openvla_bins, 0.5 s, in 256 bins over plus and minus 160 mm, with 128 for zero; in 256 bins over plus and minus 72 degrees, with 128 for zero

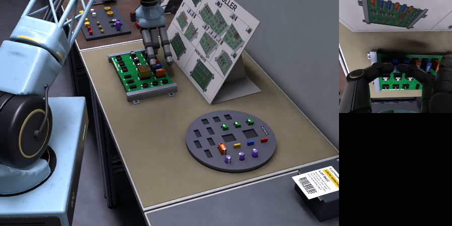R -67 -222 1680, 1 82 57, 33 54 -78, 8, tips 0 -16 157, 30 121 161, 0 15 160, -30 127 155. Camera 919, 0 -79 -62

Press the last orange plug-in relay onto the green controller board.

146 140 90 128 128 128 15 128 128 128 128 129 128 128 128 128 128 128 129
